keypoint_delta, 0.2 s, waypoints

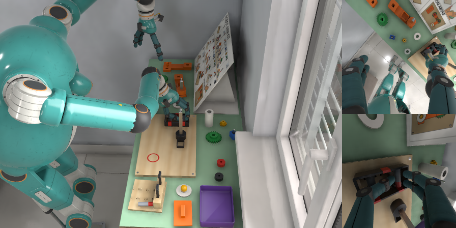R 18 1077 1252, 50 87 -3, 86 -50 -6, 17, tips 0 -17 145, 12 16 146, -12 16 146. L -112 853 1412, 0 100 0, 65 0 -76, 126, tips 0 75 145, 12 -74 147, -12 -74 147. Base. Camera 1114, -2 65 76, 100 3 0

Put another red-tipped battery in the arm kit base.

R500496499497502501504497501t500499499i500501500m500502500 L500500500i500500500m500500500 B500500500
